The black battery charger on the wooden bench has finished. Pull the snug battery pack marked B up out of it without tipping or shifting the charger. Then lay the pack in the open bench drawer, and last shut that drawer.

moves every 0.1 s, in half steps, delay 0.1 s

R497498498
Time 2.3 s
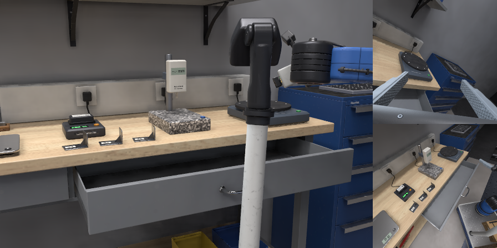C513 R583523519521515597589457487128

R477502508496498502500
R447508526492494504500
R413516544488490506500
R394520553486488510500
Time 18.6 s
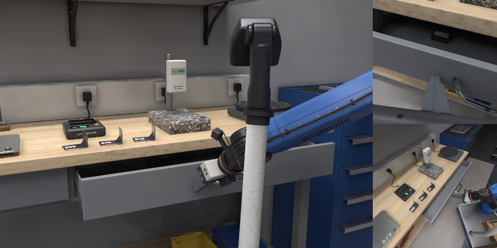C513 R506609515454562563581500559000

R456496594508502503500
R460496589
R461496583505500503500
R465496574
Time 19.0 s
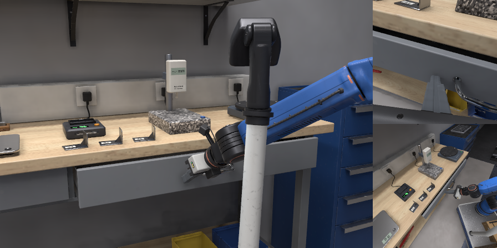C513 R497609534453559565581500559000

R471496563
R476496552
R481496541
R488496528
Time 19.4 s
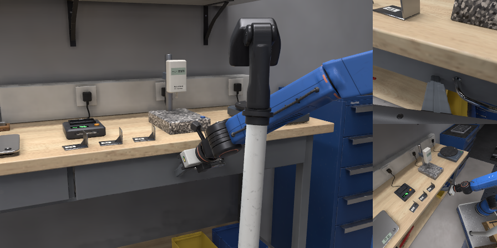C513 R491609547452558566581500559000

R490496518
R494496513
hold
hold
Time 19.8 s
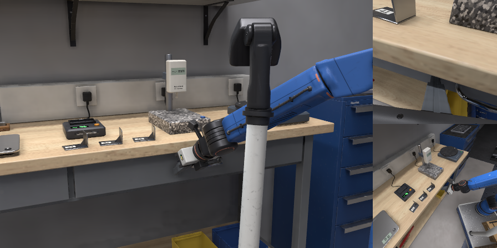C513 R490609550452559565581500559000

R504488483
R516480453
R528472422
R533464411502500501540
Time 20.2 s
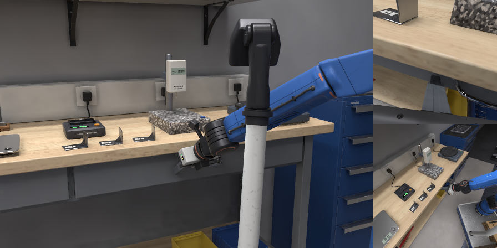C513 R491608547452558566581500559000

R528462415502500501540
R523462426500500500540
R518464439498500499540
R513466450498500499540
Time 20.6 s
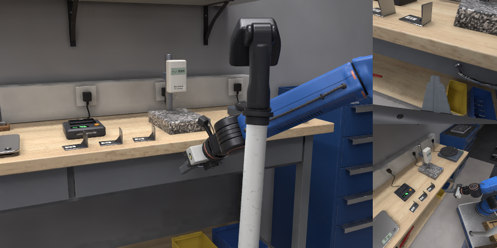C513 R497601530452557567581500559005

R506478470500500500540
R502490487500500500540
R500498497500500500540
R498498499500498500540
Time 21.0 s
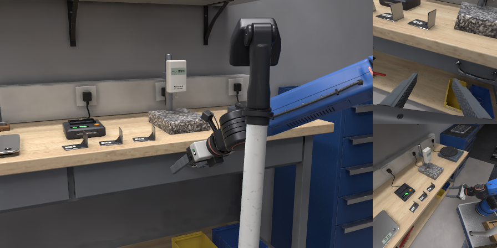C513 R499596524452557567581500558085

R498498499500500500515
hold
R498498499
hold
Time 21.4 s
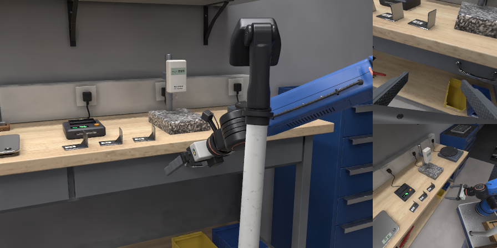C513 R499596524452557567581500558128

hold
hold
hold
hold
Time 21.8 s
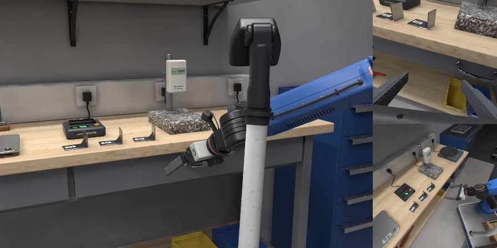C513 R499596524452557567581500558128

hold
hold
hold
hold
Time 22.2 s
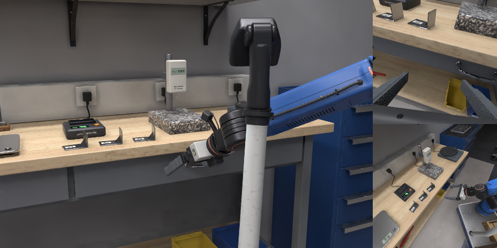C513 R499596524452557567581500558128

done
